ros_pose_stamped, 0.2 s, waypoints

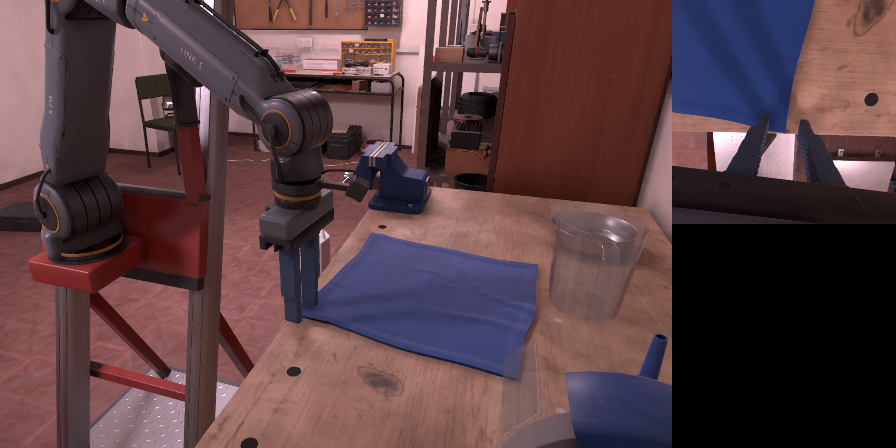R 203 525 901, 0 -1 -100, 99 -12 0, 40. Camera 762 771 1301, -87 -30 -40, -32 95 -1
pose: {position: {x: 0.2034, y: 0.5248, z: 0.9013}, orientation: {x: 0.748, y: 0.663, z: -0.003, w: 0.001}}
gripper: {position: 0.0400}

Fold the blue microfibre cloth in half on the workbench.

pose: {position: {x: 0.2030, y: 0.5257, z: 0.8931}, orientation: {x: 0.748, y: 0.663, z: 0.002, w: -0.001}}
gripper: {position: 0.0310}
